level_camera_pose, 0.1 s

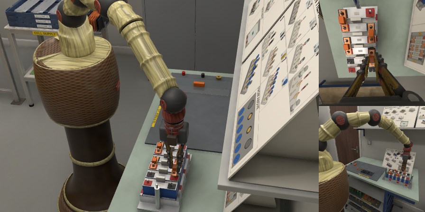R 11 994 996, 0 100 0, 98 0 -22, 15. Base. Camera 1136, -3 59 80, 100 4 0
R503749499500600500598500478015 B500500500

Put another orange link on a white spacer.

R502750499500600500598500478000
